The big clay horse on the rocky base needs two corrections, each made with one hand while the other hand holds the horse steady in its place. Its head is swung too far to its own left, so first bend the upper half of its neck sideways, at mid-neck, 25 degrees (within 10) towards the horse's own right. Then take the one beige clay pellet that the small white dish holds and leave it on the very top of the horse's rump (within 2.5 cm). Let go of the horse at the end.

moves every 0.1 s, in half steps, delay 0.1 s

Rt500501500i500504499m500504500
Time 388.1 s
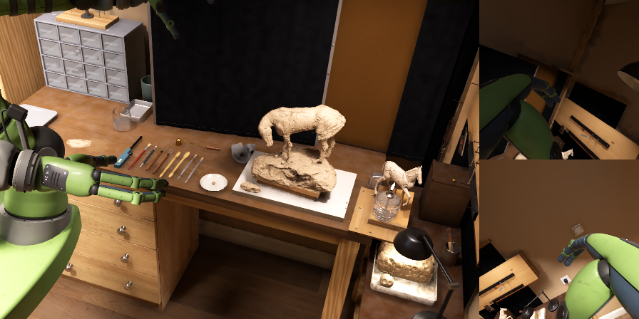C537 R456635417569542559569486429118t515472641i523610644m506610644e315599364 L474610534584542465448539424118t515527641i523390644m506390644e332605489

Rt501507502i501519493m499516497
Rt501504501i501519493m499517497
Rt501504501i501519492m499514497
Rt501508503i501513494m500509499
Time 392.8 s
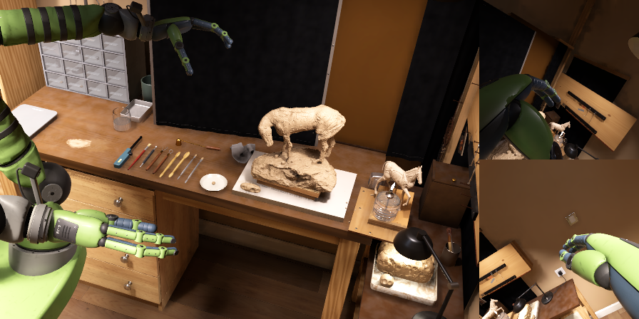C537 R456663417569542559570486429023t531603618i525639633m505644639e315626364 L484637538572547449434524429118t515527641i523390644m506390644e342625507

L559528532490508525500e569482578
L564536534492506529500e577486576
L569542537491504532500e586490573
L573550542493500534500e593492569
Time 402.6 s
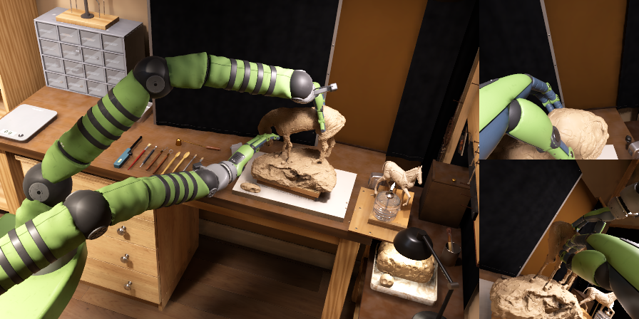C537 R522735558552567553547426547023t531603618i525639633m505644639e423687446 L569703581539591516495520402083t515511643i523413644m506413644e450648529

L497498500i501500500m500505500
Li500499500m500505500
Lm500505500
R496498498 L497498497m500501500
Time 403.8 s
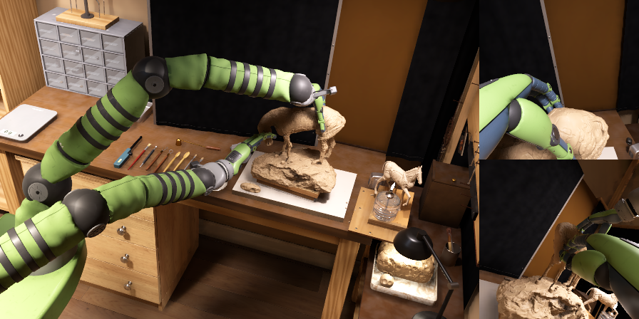C537 R519736562553566553547425547024t531603618i522640632m505644639e421688450 L569703580540590519495523403071t515504646i523416644m505420644e450648528

R485510519i509496501 L498510507504492502500
R485510519i512494503 L500510508503490500500
R481512520i512492505 L499510511503488500500
R481514520i512490507 L501510513504488502500t505471504
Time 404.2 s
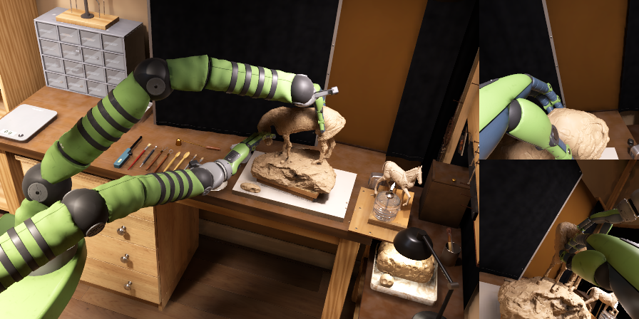C537 R519737563553566554548425544024t531603618i521641630m505644639e420690452 L569703580539590520498523403071t512504646i524417644m506420644e451648527

R481514520i512492507 L499512514504490502500
L498512515
Ri512489507 L498512513t508470503i497522495
Ri512488507 Lt504467503i497521495m500511496
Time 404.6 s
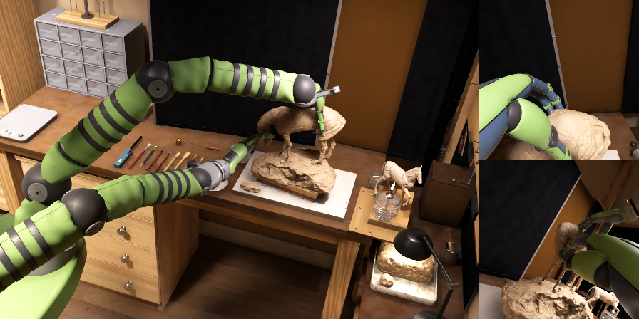C537 R518738565554565554549424543024t531603618i521641632m505644639e420691453 L569703580539590522500523403070t511504646i524418644m506421644e452650527

R488508511i512492504 L500512508
Ri513496501
Ri513500498
R488508511i513501498
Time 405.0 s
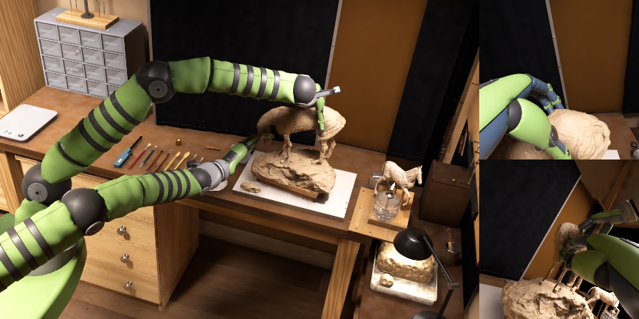C537 R518738565554565554549424543024t531603618i522641631m505644639e420691453 L569703580539590522501523403071t510505645i524418644m506421644e452650527

R487508515i513497500 L498512513503494500500
R485506516i512492503 L499512514503492500500
R485506519i512488507 L498514515503490500500
R483508520i511486509 L498514515504490502500
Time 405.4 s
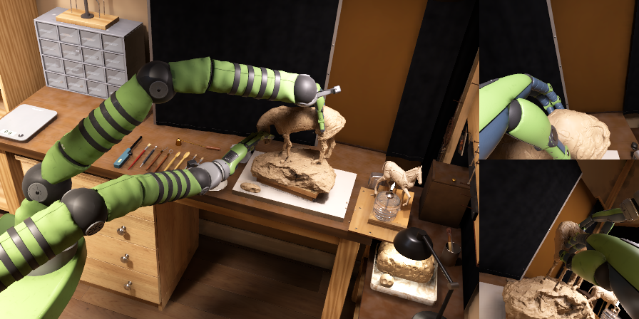C537 R518738565553565554549424543025t531603618i522642628m505644639e419691454 L569703580539590522502523403071t509505645i524418644m506421644e453650527

Ri512490507 L498514513504490502500
Ri512490507 L498514513
Ri512490507
hold
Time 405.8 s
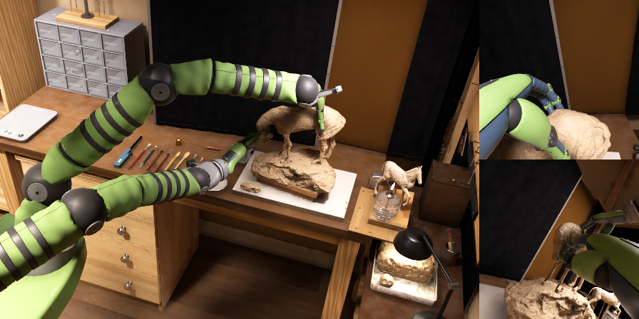C537 R517738566554565554549424543024t531603618i523639632m505644639e419692455 L569703581538590523505523403070t509505645i524418644m506421644e454651526

Ri512490506
Ri511493503
Ri511501497
Ri507506494
